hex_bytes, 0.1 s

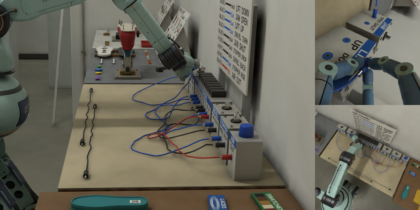R 135 438 2046, 31 37 88, 29 -92 28, 11, tips 0 -15 146, 9 5 144, -12 8 146. Base. Camera 1344, 1 28 96, 100 -2 0

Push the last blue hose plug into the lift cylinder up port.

7EB7EF803800800800F2E8007E380D8008008007ED81A812800800800
